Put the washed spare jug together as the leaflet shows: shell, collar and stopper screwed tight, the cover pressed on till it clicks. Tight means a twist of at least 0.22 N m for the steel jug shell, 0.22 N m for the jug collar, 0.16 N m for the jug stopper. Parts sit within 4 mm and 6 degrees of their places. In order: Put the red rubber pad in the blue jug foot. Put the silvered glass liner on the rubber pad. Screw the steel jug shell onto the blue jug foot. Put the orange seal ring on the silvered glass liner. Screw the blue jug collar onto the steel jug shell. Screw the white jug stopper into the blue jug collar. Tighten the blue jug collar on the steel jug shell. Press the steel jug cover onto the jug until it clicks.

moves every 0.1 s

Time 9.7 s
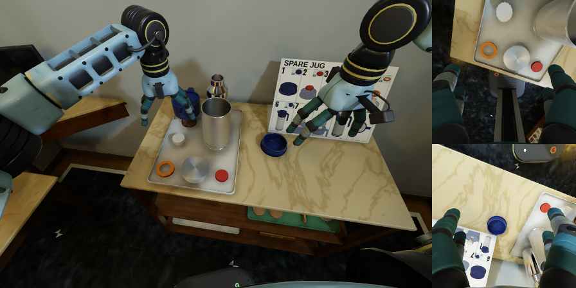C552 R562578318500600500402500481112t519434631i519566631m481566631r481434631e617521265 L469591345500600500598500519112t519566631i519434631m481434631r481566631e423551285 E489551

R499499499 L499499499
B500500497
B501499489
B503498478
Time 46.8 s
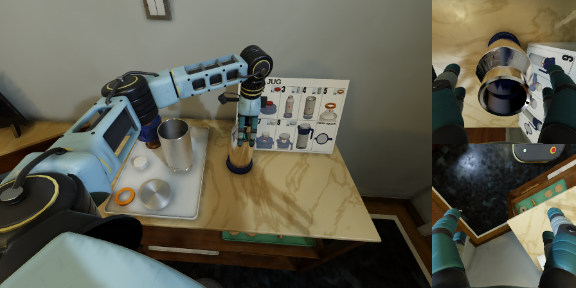C548 R609580249500600500417500556112t519434631i519566631m481566631r481434631e611523172 L527607361500600500507500600112t518566631i519434631m481434631r481566631e456560331 E534548

L495458499500490500500
L491463499500483500500
L482472500500478500500
L475480500499476500500
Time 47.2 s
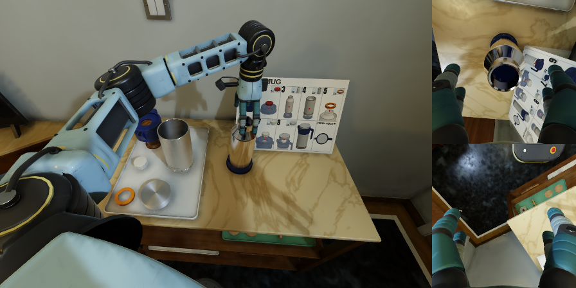C548 R609580250500600500417500556112t519434631i519566631m481566631r481434631e611523172 L524594361501600500491500600112t518566631i519434631m481434631r481566631e455556331 E534548

L467489501499476500500
L464495501499476501500
L463498501500476501500
L463499501500476501500
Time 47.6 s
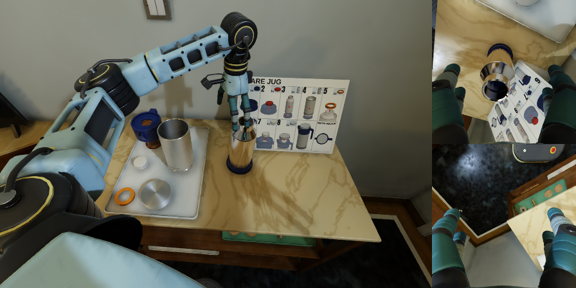C548 R609580250500600500417500556112t519434631i519566631m481566631r481434631e611523172 L513591362500600500463500593112t518566631i519434631m481434631r481566631e445555330 E534548

L464499500500476500500
L464498500499476500500
L464498499499476500500
L464499499499476500500
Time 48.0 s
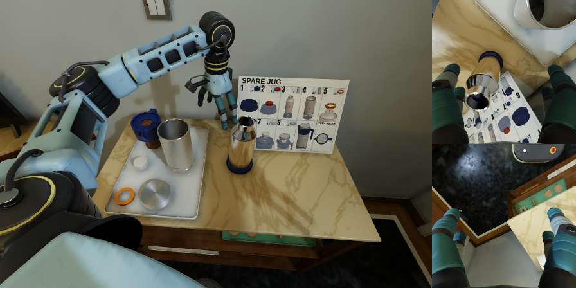C548 R609580250500600500417500556112t519434631i519566631m481566631r481434631e611523172 L501591362501600500439500579112t518566631i519434631m481434631r481566631e435556328 E534548

L464499499500476500500
L465499500500476500500
L465499500500476501500
L464499500499476501500
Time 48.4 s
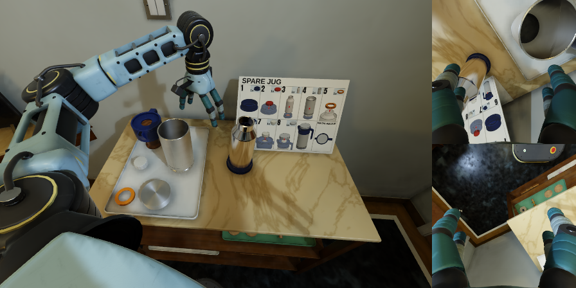C548 R609580250500600500417500556112t519434631i519566631m481566631r481434631e611523172 L489591362501600501419500559112t518566631i519434631m481434631r481566631e425555324 E534548

L463499499499476500500
L463499499499476500500
L464500500500476500500
L466502500500475501500
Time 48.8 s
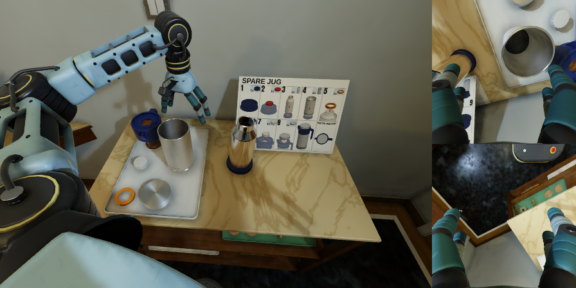C548 R609580250500600500417500556112t519434631i519566631m481566631r481434631e611523172 L477591362501600500406501534112t518566631i519434631m481434631r481566631e416555318 E534548

L468508500500475500500
L471514500500476500500
L479520500500480500500
L488523500500485501500
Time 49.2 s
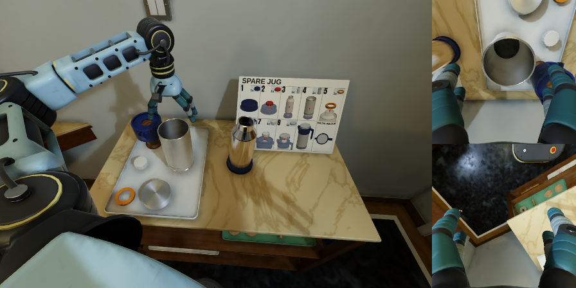C548 R609580250500600500417500556112t519434631i519566631m481566631r481434631e611522173 L467595362501600500400501506112t518566631i519434631m481434631r481566631e410554313 E534548

L495522500500491501500
L498519499
L499512499
hold
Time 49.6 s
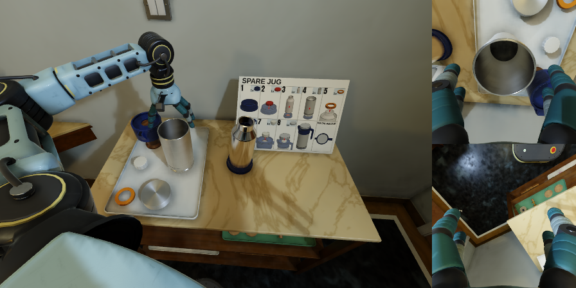C548 R609580250500600500417500556112t519434631i519566631m481566631r481434631e611522173 L466602362500600500400500498112t518566631i519434631m481434631r481566631e409555312 E534548

hold
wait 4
L501499499
hold
hold
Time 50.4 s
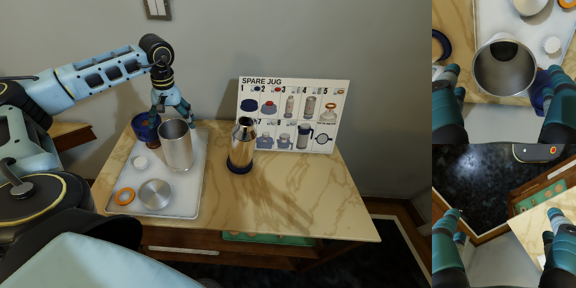C548 R609580250500600500417500556112t519434631i519566631m481566631r481434631e611522173 L466602362500600500400500498112t518566631i519434631m481434631r481566631e409555312 E534548

hold
L500504499
L500509499
L500516499
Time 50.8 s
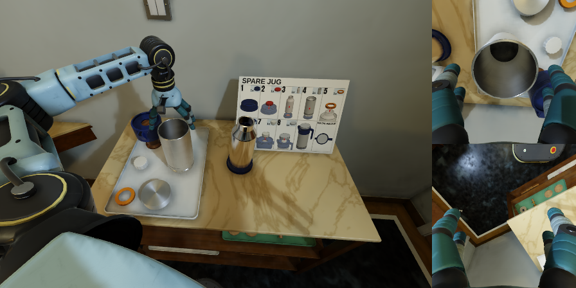C548 R609580250500600500417500556112t519434631i519566631m481566631r481434631e611522173 L466604362500600500400500498112t518566631i519434631m481434631r481566631e409555312 E534548

L500521499
L500525498
L499525498500500499500
L499522498
